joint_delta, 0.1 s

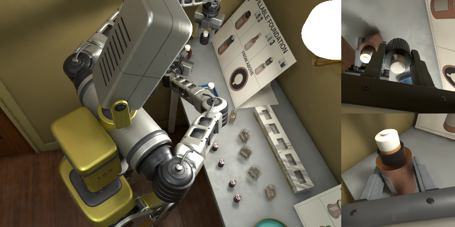R joints 76 -18 -112 65 -1 -56 -74, 531 246 38, 86 45 -26, 46 -89 0, 44. L joints 102 23 -102 49 -77 92 -129, 593 213 136, -1 0 -100, 44 -90 0, 38. Torso joints 320. Base. Camera -140 -389 943, 38 40 -83, 78 -63 5

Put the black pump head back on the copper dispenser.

R500500500501501500500490 L517545493578505494752490 B500500500
